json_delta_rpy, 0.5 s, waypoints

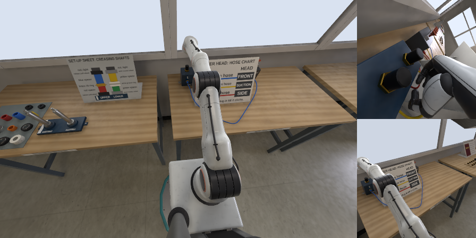R 752 -142 912, -31 -6 -95, 11 -99 2, 7, tips 25 46 155, 25 88 157, 9 61 105, -14 57 94, -30 55 84. Base. Camera 14 149 1518, 56 -5 -83, -10 -100 0

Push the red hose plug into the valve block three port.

{"arm": {"position": {"x": 1.1, "y": -5.4, "z": -12.5}, "rotation": {"roll": 10.1, "pitch": -0.8, "yaw": -3.4}, "thumb": {"thumb_x": 0.0, "thumb_y": 0.1, "thumb_z": 0.0}, "index": {"index_x": -0.5, "index_y": -0.6, "index_z": -0.2}, "middle": {"middle_x": -0.1, "middle_y": 0.2, "middle_z": 0.3}, "ring": {"ring_x": -0.1, "ring_y": 0.2, "ring_z": 0.1}, "little": {"little_x": 0.3, "little_y": -0.1, "little_z": -0.1}}}
